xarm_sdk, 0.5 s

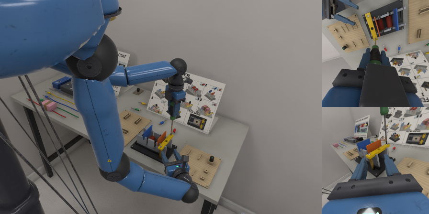R 410 -280 88, 67 74 -9, 74 -67 0, 50. L 530 -224 237, 0 0 -100, 48 88 0, 30. Base. Camera -264 -582 855, 73 39 -57, 50 -86 5
right.set_servo_cartesian([409.9, -280.3, 88.3, -179.2, -85.1, 47.0])
right.set_gripper_position(448)
left.set_servo_cartesian([530.1, -224.5, 236.9, 179.9, 0.1, 151.2])
left.set_gripper_position(273)
base.move(0.0, 0.0, 0.0)

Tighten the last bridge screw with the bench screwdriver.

right.set_servo_cartesian([410.0, -280.2, 88.5, -179.2, -85.1, 47.0])
left.set_servo_cartesian([530.9, -225.1, 241.7, 180.0, 0.0, 173.7])
left.set_gripper_position(186)
base.move(0.2, -0.1, 0.0)
